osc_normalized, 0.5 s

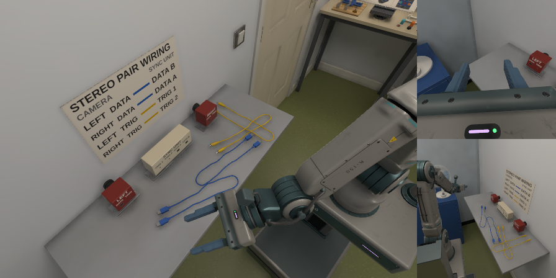R 565 -220 286, 81 -48 -33, -50 -87 5, 59. Base. Camera 630 -76 821, -40 -46 -80, -72 70 -4

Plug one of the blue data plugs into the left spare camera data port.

[-0.016, -0.089, -0.120, 0.013, 0.026, 0.026, -0.07, 0.000, 0.000, 0.000]
